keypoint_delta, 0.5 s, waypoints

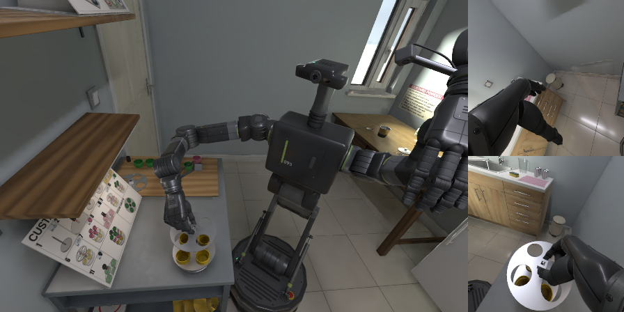R -86 610 459, 41 91 1, 3 0 -100, 7, tips 16 32 124, 15 62 125, 6 45 62, -10 43 56, -22 41 51. L 316 204 272, 0 100 0, 56 0 83, 96, tips 15 12 123, 21 -106 124, 4 -106 125, -13 -107 122, -28 -104 102. Base. Camera 783, 5 56 83, 100 -9 0

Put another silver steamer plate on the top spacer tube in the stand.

R500531501500500492499500506t501511497i502489497r500500500l500500500 L500500500500500500500500500 B500500500
